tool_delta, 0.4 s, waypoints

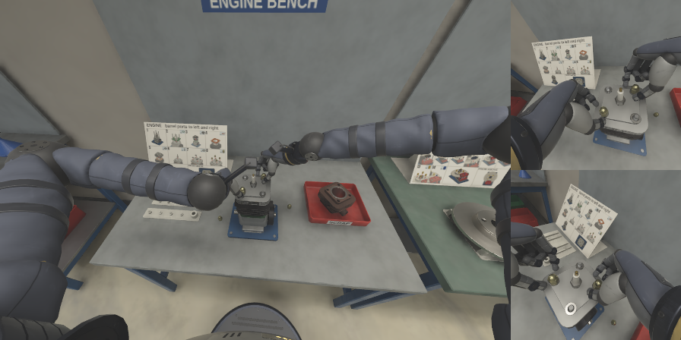R 19 440 399, -37 91 -18, -44 0 90, 15, tips 13 25 124, 15 66 125, 7 43 75, -10 40 66, -21 40 59. L -56 438 338, 37 91 18, 44 0 -90, 15, tips 16 -26 125, 15 -67 125, 6 -44 74, -10 -40 66, -21 -39 60. Base. Head 5 46. Camera 703, 0 72 70, 100 0 0

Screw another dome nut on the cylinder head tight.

R488498495500500500498t502502500i500500499m500500500r500500499l501500500 L512503506500500500498t499498499i500500500m500500500r500500500l500500499 B500500501
